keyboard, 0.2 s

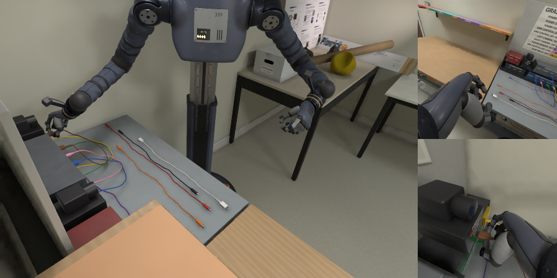R -604 632 834, -33 88 -35, -73 0 68, 5, tips 18 32 106, 21 60 108, 6 45 63, -10 43 56, -22 41 51. L 291 492 774, -76 65 5, 8 1 100, 13, tips 17 -27 107, 17 -67 108, 6 -44 74, -10 -40 66, -21 -39 60. Base. Camera 786, 4 59 81, 100 -6 0

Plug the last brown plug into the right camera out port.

R> x5 middle 0 0 -1 little 0 1 0
